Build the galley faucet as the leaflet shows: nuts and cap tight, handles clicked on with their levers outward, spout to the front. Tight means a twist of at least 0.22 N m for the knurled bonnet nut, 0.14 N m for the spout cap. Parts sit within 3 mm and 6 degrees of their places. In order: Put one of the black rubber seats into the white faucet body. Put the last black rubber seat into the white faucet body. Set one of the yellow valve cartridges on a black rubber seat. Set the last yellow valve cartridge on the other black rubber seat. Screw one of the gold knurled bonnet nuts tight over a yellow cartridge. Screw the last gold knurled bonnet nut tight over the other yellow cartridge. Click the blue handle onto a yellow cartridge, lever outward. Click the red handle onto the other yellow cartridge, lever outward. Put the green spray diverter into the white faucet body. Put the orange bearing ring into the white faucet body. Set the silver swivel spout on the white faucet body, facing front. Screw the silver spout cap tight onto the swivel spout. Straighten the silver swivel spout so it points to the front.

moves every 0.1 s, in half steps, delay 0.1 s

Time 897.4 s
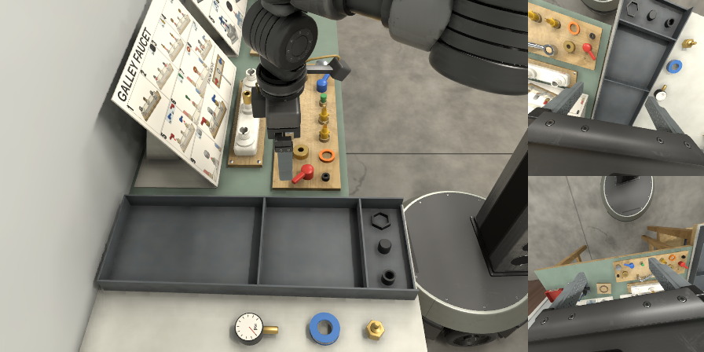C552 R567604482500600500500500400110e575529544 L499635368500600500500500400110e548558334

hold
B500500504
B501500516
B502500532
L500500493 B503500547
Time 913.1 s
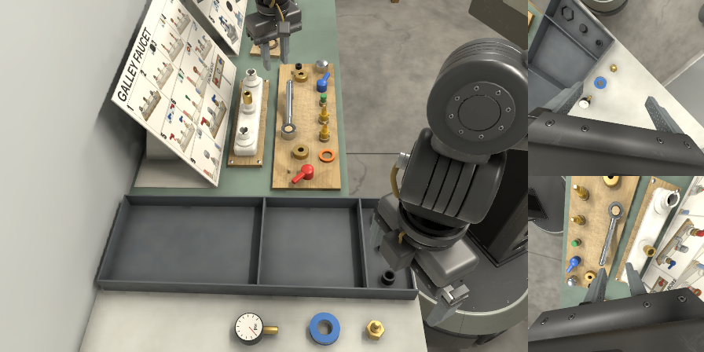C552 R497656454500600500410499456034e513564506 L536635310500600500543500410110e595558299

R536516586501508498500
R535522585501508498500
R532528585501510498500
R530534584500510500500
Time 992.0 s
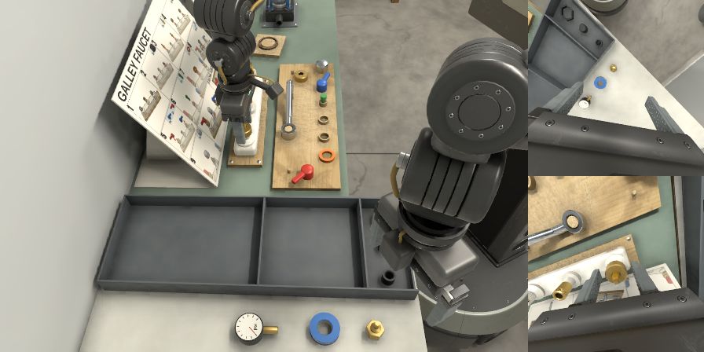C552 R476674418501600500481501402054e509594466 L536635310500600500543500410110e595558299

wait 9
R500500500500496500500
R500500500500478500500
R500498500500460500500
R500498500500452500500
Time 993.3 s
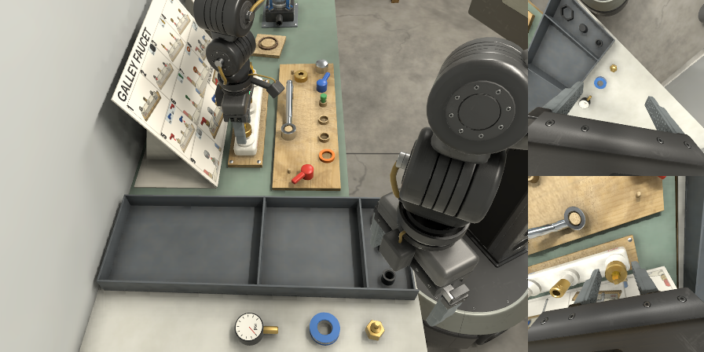C552 R476674418501600501491501400054e509594466 L536635310500600500543500410110e595558299

R502500501500452500500
R502500501500452500500
R499500502500452500500
R499500502500450500500
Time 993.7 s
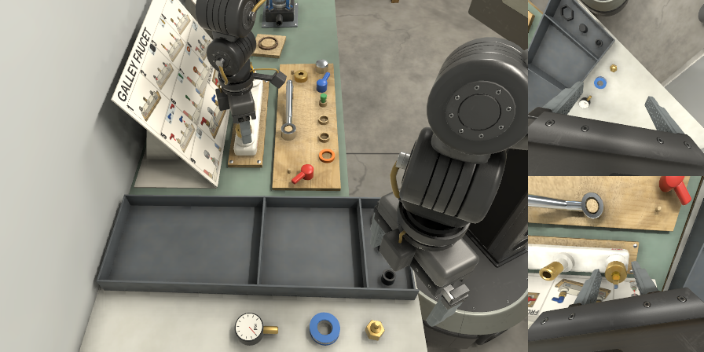C552 R477674418500600501526501404054e509593466 L536635310500600500543500410110e595558299

R500500500500450500500
R500498500500452500500
R500498500500452500500
R501500498500450500500
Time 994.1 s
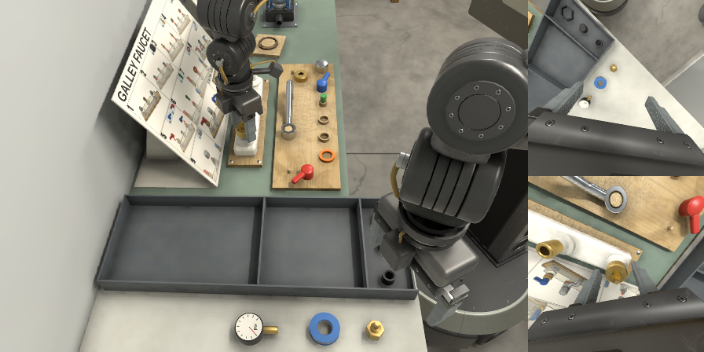C552 R476674418500600501559501419054e509591466 L536635310500600500543500410110e595558299

R500500500500456500500
R500500500500474500500
hold
R500500500
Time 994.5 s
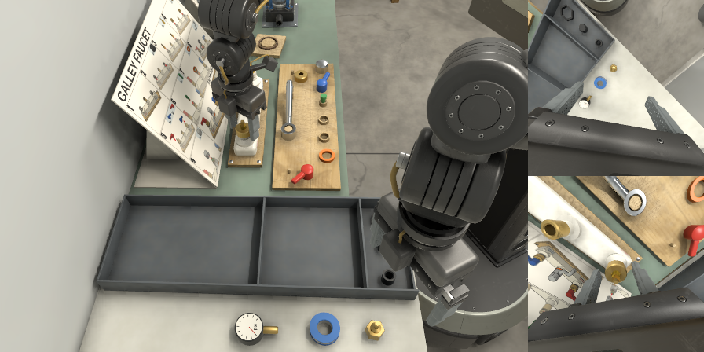C552 R476674418500600501577500437054e509590466 L536635310500600500543500410110e595558299

hold
hold
hold
hold
R500500500500500500496
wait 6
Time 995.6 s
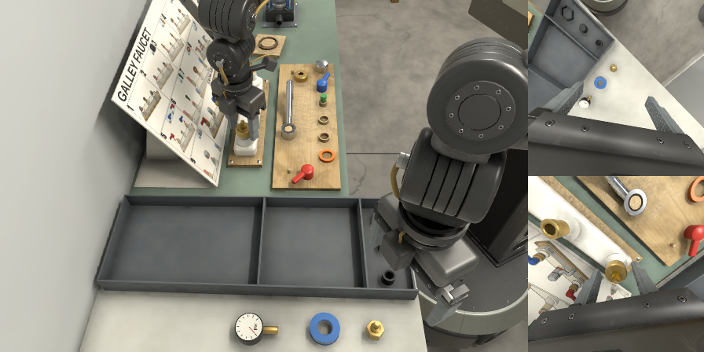C552 R476674418500600501577500436054e509590466 L536635310500600500543500410110e595558299

R500498500500500500496
hold
R500500500500500500496
R502500501
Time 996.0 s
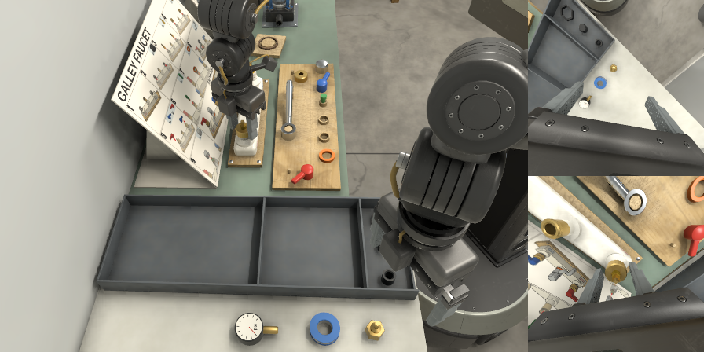C552 R476674418500600501577500436046e509590466 L536635310500600500543500410110e595558299

R502500501500500500496
hold
R500500500500500500496
hold
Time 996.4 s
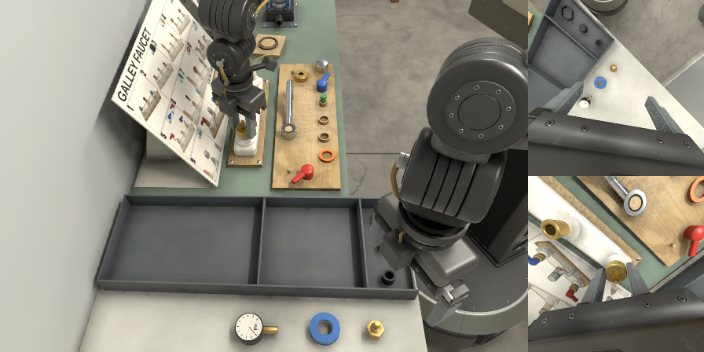C552 R476674418500600501577500436038e509590466 L536635310500600500543500410110e595558299

R500500500500500500496
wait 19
R500500500500506500500
R500500500500528500500
R500500500500552500500
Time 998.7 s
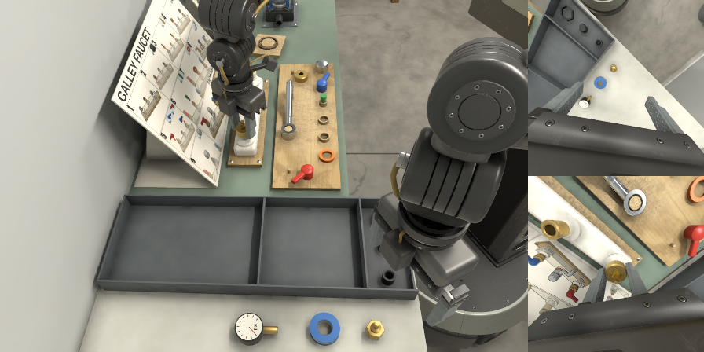C552 R476674418500600501576500435035e509590466 L536635310500600500543500410110e595558299

R500500500500564500500
R500500500500566500500
R500500500500566500500
R500500500500566500500
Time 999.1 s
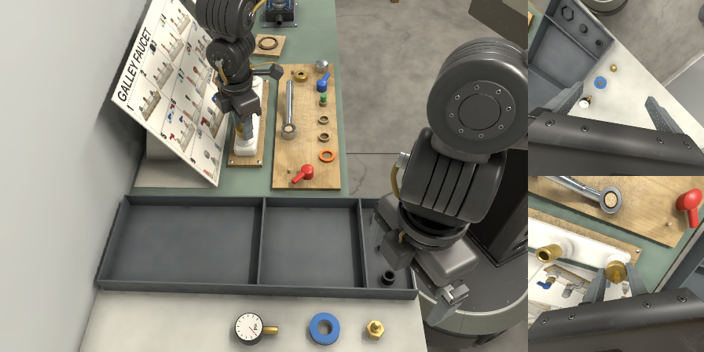C552 R476674418501600501544501410035e509593466 L536635310500600500543500410110e595558299

R500500500500566500500
R500500500500566500500
R500500500500560500500
R500500500500536500500
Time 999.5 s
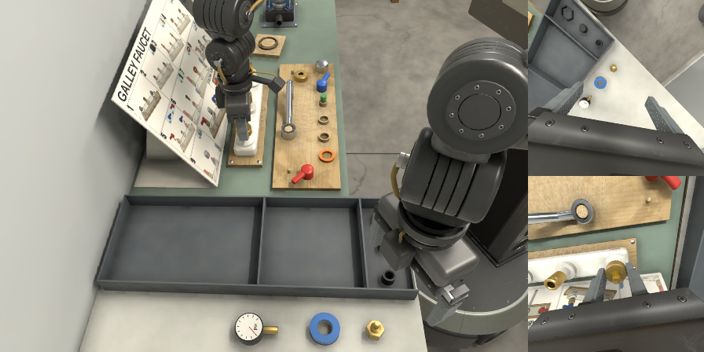C552 R476674418501600501497501400035e509594466 L536635310500600500543500410110e595558299

hold
R500500500500502500500
hold
R500500500500500500519
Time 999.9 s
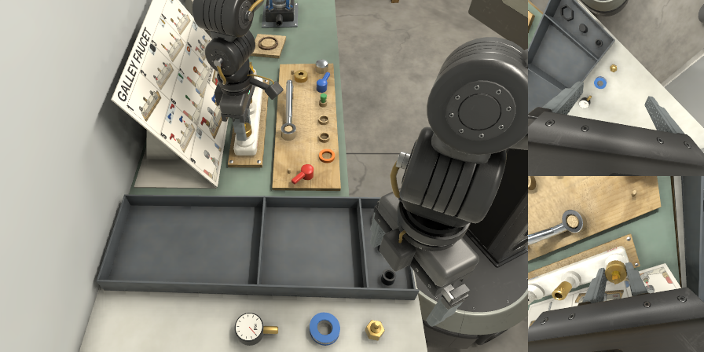C552 R476674418501600500481500402035e509594466 L536635310500600500543500410110e595558299

hold
hold
hold
hold
hold
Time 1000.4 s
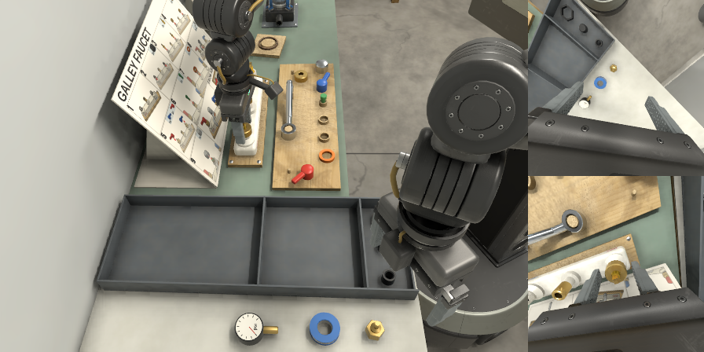C552 R476674418501600500481501402054e509594466 L536635310500600500543500410110e595558299

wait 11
R500500500500494500500
R500500500500472500500
R500498500500450500500
R502498501500438500500
R502500501500436500500
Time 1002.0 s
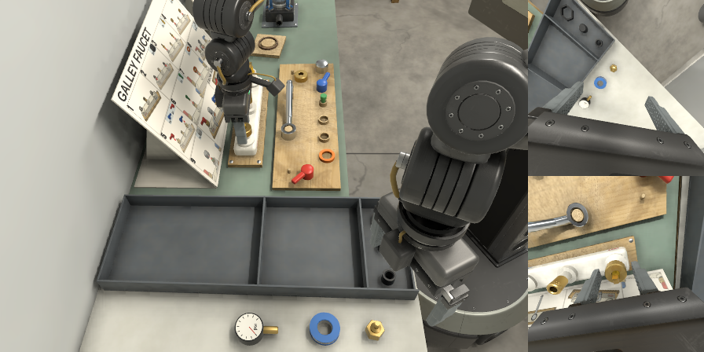C552 R476674418501600500500500400054e509593466 L536635310500600500543500410110e595558299

R502500501500436500500
R500500500500436500500
R500500500500436500500
R500500500500436500500
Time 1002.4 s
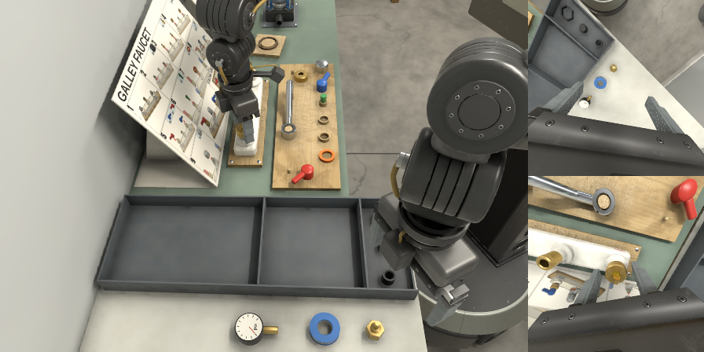C552 R476674418501600501545500410054e509592466 L536635310500600500543500410110e595558299

R500500500500436500500
R500500500500436500500
R500498500500436500500
R500498500500436500500
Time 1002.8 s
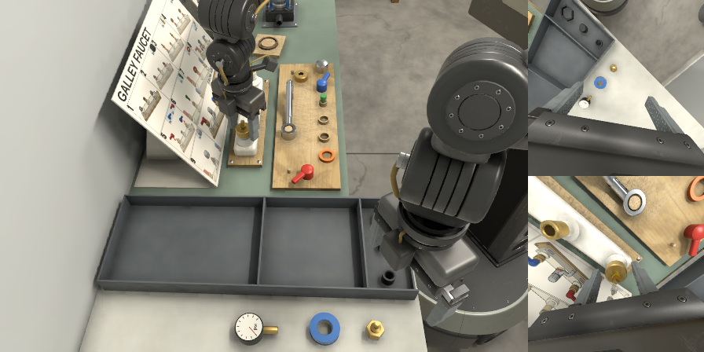C552 R476674418500600501580500440054e509590465 L536635310500600500543500410110e595558299

R500498500500436500500
R502500501500436500500
R502500501500436500500
R499500502500436500500
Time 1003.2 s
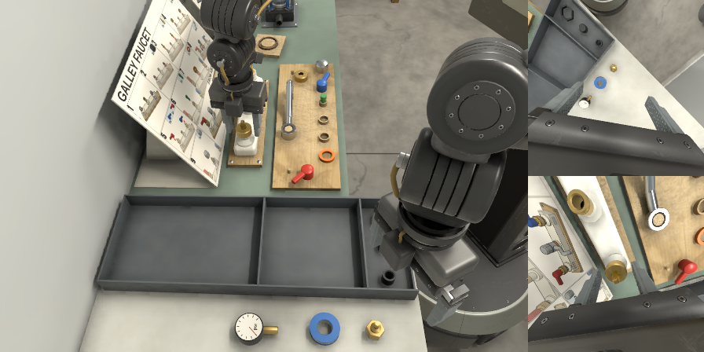C552 R476674418500600501598500482054e509588466 L536635310500600500543500410110e595558299

R497500500499438502500
R500500500500442500500
R500500500500464500500
hold
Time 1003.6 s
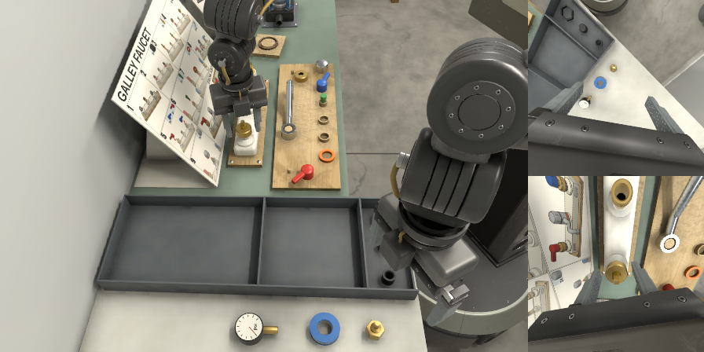C552 R476674418499600501596500527054e509586466 L536635310500600500543500410110e595558299

hold
hold
R503500500
hold
hold
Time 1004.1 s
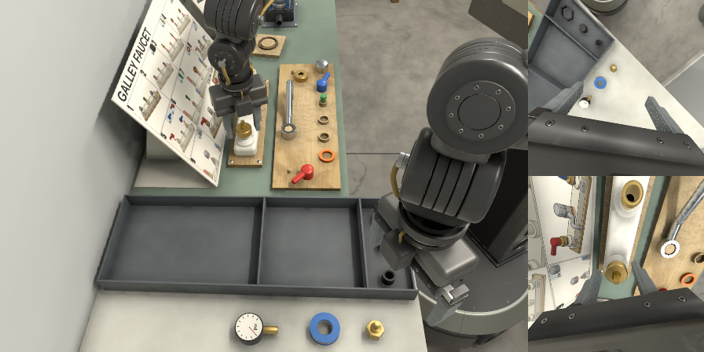C552 R476674418499600501595501532054e509586466 L536635310500600500543500410110e595558299

hold
R500498500500500500496
hold
R500500500500500500496
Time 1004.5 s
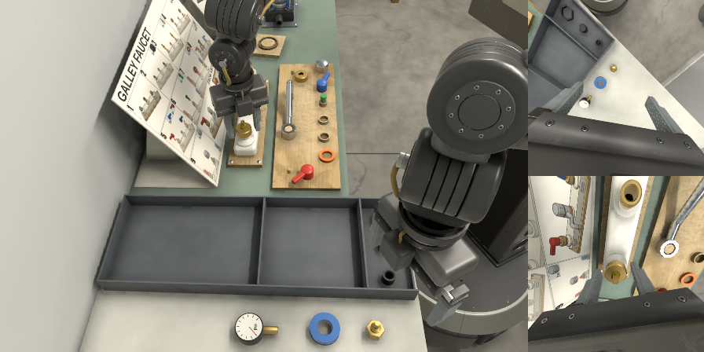C552 R476674418499600501595501532050e509586466 L536635310500600500543500410110e595558299

R500500500
R500500500500500500496
hold
R500500500500500500496
